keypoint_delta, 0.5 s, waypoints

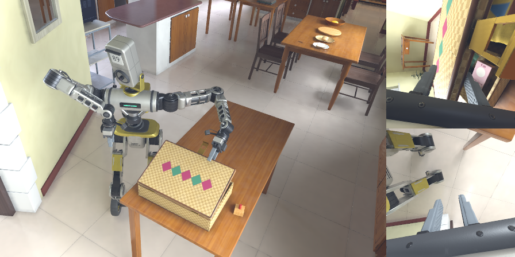R -369 1087 1272, 0 100 0, -1 0 -100, 32. L 179 1074 1158, -40 56 -72, 27 83 49, 52. Base. Camera 1287, 5 60 80, 100 -8 0

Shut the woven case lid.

R500500500 L505553511496491492501496501 B500500500
